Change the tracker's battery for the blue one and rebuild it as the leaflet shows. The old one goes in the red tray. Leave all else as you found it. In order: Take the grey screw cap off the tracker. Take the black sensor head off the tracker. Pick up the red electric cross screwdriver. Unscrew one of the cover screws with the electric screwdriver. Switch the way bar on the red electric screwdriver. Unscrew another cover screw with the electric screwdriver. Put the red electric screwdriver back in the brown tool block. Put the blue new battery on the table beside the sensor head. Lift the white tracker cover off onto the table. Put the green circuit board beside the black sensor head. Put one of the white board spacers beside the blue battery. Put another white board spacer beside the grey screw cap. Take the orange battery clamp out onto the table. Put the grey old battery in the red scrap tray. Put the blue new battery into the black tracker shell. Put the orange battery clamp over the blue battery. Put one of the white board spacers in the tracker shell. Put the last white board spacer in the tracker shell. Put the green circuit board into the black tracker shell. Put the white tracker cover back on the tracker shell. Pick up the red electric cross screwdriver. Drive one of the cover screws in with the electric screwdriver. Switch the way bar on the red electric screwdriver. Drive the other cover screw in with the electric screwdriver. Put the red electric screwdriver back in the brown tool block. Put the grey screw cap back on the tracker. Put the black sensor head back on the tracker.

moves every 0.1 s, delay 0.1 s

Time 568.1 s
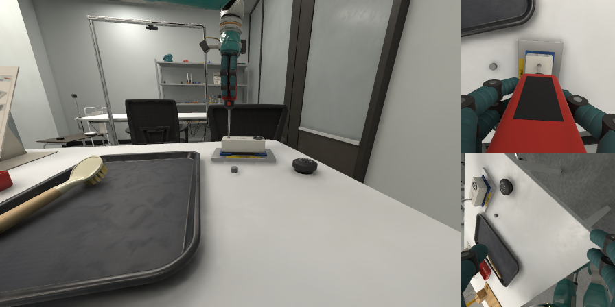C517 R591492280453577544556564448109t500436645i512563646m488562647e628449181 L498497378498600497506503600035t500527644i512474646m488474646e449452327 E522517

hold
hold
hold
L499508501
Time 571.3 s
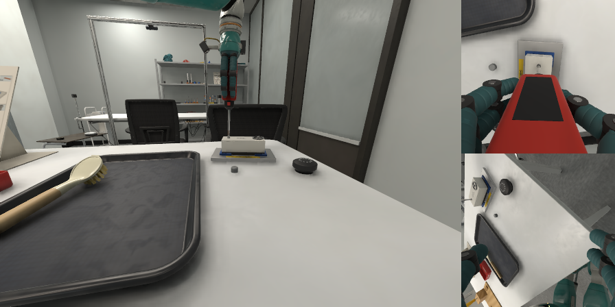C517 R591492280453577544556564448109t500436645i512563646m488562647e628449181 L498497379498600497506503600035t500526644i512474646m488474646e449452327 E522517

hold
hold
hold
hold
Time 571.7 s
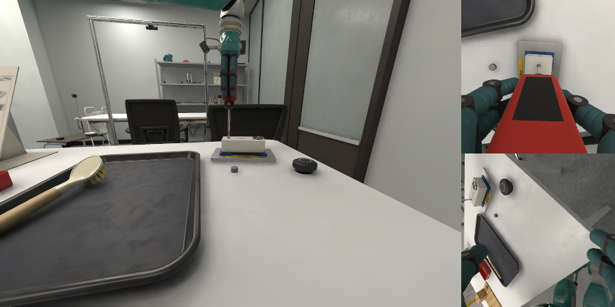C517 R591492280453577544556564448109t500436645i512563646m488562647e628449181 L498497379498600497506503600036t500526644i512474646m488474646e449452327 E522517

hold
hold
hold
L500507500
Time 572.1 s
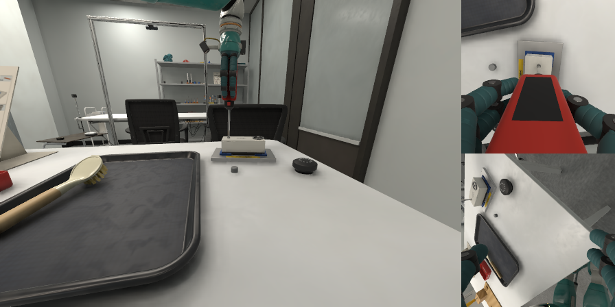C517 R591492280453577544556564448109t500436645i512563646m488562647e628449181 L498497379498600497506503600035t500526644i512474646m488474646e449452327 E522517

hold
L500506500
hold
hold
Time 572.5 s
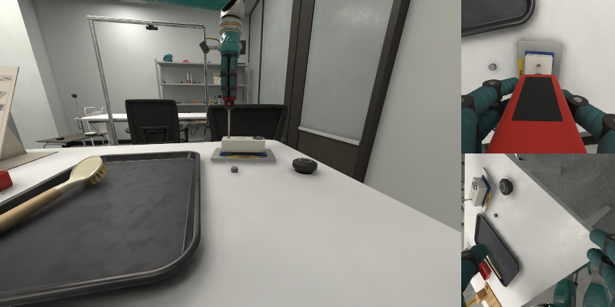C517 R591492280453577544556564448109t500436645i512563646m488562647e628449181 L498497379498600497506503600035t500526644i512474646m488474646e449452327 E522517

hold
hold
L499507501
hold
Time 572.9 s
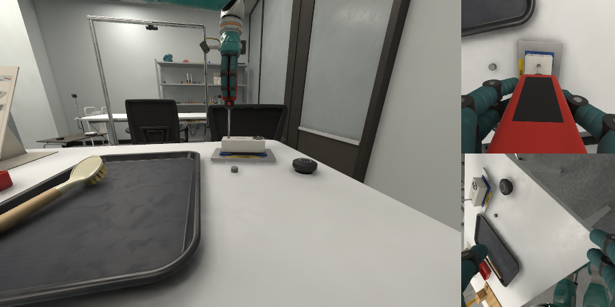C517 R591492280453577544556564448109t500436645i512563646m488562647e628449181 L498497379498600497506503600035t500526644i512474646m488474646e449452327 E522517

L500507500
hold
L500508500
hold
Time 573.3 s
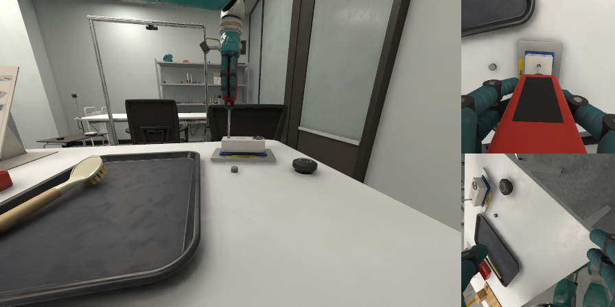C517 R591492280453577544556564448109t500436645i512563646m488562647e628449181 L498497379498600497506503600035t500526644i512474646m488474646e449452327 E522517

hold
hold
L499507501
hold
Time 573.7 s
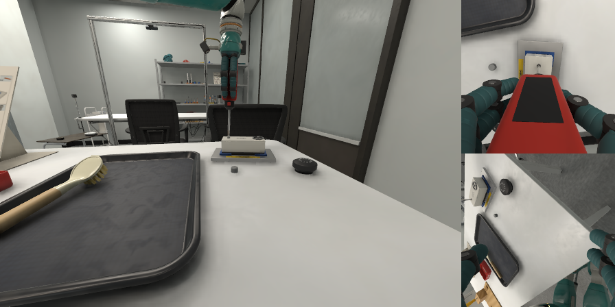C517 R591492280453577544556564448109t500436645i512563646m488562647e628449181 L498497379498600497506503600035t500526644i512474646m488474646e449452327 E522517

L500506500
hold
hold
hold
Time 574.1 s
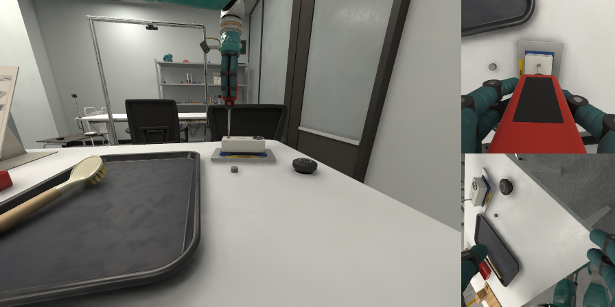C517 R591492280453577544556564448109t500436645i512563646m488562647e628449181 L498497379498600497506503600035t500526644i512474646m488474646e449452327 E522517

L499506500
hold
L499508500
hold
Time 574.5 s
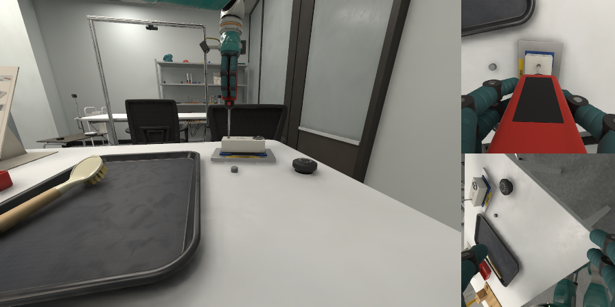C517 R591492280453577544556564448109t500436645i512563646m488562647e628449181 L498497379498600497506503600035t500526644i512474646m488474646e449452327 E522517

hold
hold
L500507500
hold
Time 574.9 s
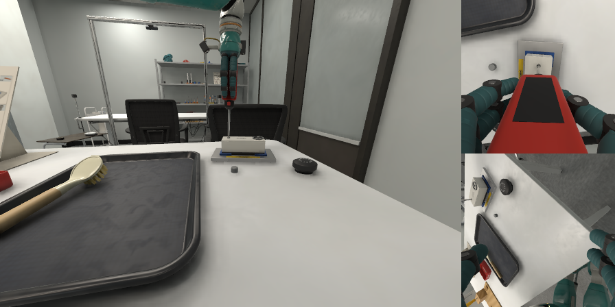C517 R591492280453577544556564448109t500436645i512563646m488562647e628449181 L498497379498600497506503600035t500527644i512474646m488474646e449452327 E522517

hold
L500507500
hold
L500499501500500500500
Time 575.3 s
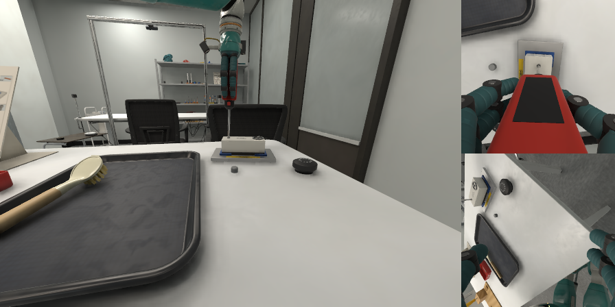C517 R591492280453577544556564448109t500436645i512563646m488562647e628449181 L498497379498600497506503600035t500527644i512474646m488474646e449452327 E522517

hold
hold
hold
hold
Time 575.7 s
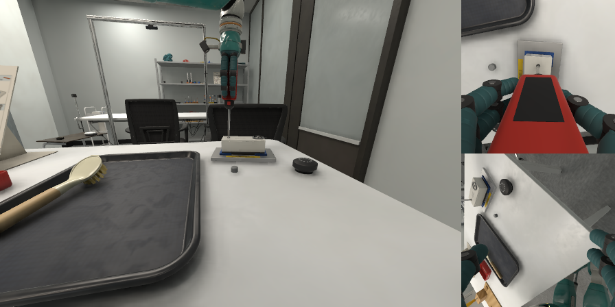C517 R591492280453577544556564448109t500436645i512563646m488562647e628449180 L498497378498600497506503600036t500527644i512474646m488474646e449452327 E522517

L500499500
hold
L500498500
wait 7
L500497499
